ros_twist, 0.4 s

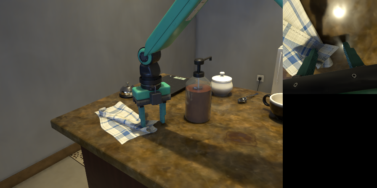R 487 55 1018, 0 0 -100, -47 -88 0, 57. Camera 38 559 1386, 65 -66 -37, -73 -68 -7

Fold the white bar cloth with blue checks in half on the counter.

twist: {linear: {x: 0.003, y: 0.008, z: 0.000}, angular: {x: 0.00, y: 0.00, z: 0.00}}
gripper: {position: 0.049}
